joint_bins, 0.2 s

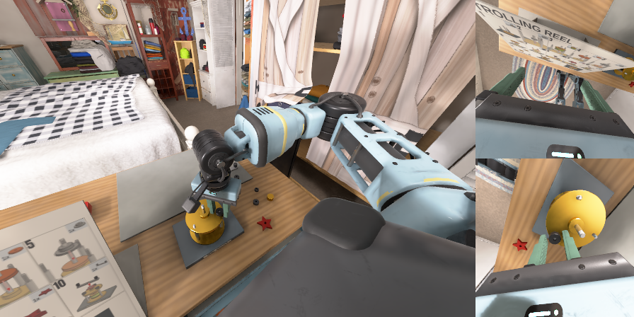R joints 122 45 -97 123 -89 85 -48, 414 -170 107, 1 0 -100, 81 59 1, 30. L joints 4 137 40 105 133 -86 40, 436 283 338, 0 0 -100, 0 -100 0, 110. Torso joints 407. Base. Head -38 39. Camera 181 -53 504, 61 -48 -63, -62 -79 0

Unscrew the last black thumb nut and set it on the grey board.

130 129 127 128 129 126 216 70 129 128 128 128 128 128 128 255 127 128 128 128 128 128
